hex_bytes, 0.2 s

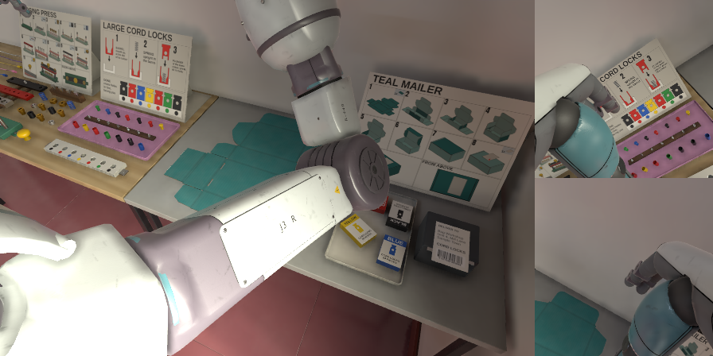R -12 287 728, 0 100 0, 42 0 91, 119, tips 21 -13 152, 30 130 154, 6 130 155. L -632 286 764, 0 100 0, -43 0 -91, 83, tips 21 14 152, 22 -126 154, 8 -54 93. Base. Camera 1548, -2 74 67, 100 3 0

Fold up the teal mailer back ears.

8008008008008008000A18008008007D98008008006CD7D98008008008008008004CC800800800800800800800800800800800800
